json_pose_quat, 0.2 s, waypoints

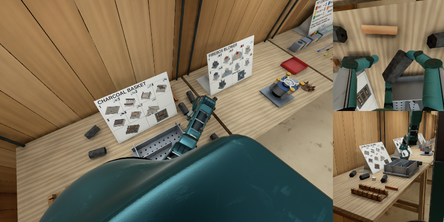R 270 -472 84, 0 0 -100, -66 75 0, 82, tips 0 -35 152, 49 28 153, -49 28 153. Base. Camera 80 -46 850, 38 -35 -86, -67 -74 0
{"arm": {"position": [0.270, -0.472, 0.084], "rotation": [0.000, -0.355, 0.935, 0.001], "gripper": 0.082, "thumb": [0.000, -0.035, 0.152], "index": [0.049, 0.028, 0.153], "middle": [-0.049, 0.028, 0.153]}, "base": [0.000, 0.000, 0.000]}

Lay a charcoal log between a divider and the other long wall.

{"arm": {"position": [0.270, -0.470, 0.116], "rotation": [0.000, -0.359, 0.933, 0.001], "gripper": 0.067, "index": [0.035, 0.020, 0.152], "middle": [-0.035, 0.020, 0.152]}}
